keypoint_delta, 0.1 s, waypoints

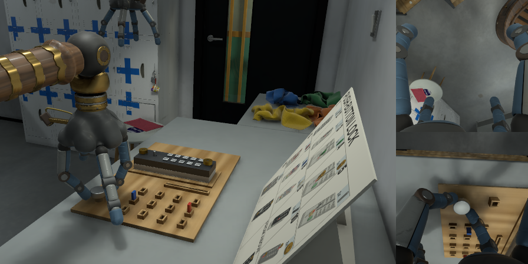R -202 366 628, -1 100 0, 88 1 48, 29, tips 0 -24 179, 146 0 158, 0 25 179, -145 0 158. L -261 118 1330, 0 100 0, -7 0 -100, 195, tips 0 110 179, 110 0 179, 0 -110 179, -110 0 179. Camera 402, 1 34 94, 100 -3 0

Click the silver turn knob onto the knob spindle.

R500500501514501508486501492t500512493i485500511m500481490r513500510 L500500501
